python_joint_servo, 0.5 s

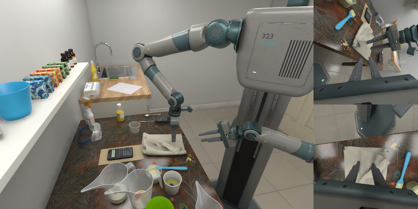R joints 12 79 -89 134 16 -56 -38, 143 -399 860, -1 0 -100, 87 49 -1, 44. L joints -1 15 -82 115 10 -42 69, 110 -234 912, 0 -85 -53, -17 -52 83, 24. Torso joints 933. Camera 862 -37 1508, -73 -50 -46, -56 83 0
right.servo_j([0.204, 1.372, -1.555, 2.330, 0.271, -0.980, -0.667])
right.gripper.move(0.044)
left.servo_j([-0.024, 0.266, -1.431, 2.005, 0.182, -0.738, 1.205])
left.gripper.move(0.024)
torso.move(0.933)

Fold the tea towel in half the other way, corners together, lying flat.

right.servo_j([0.202, 1.262, -1.607, 2.319, 0.191, -1.064, -0.622])
left.servo_j([-0.024, 0.266, -1.431, 2.008, 0.182, -0.741, 1.205])
torso.move(0.932)
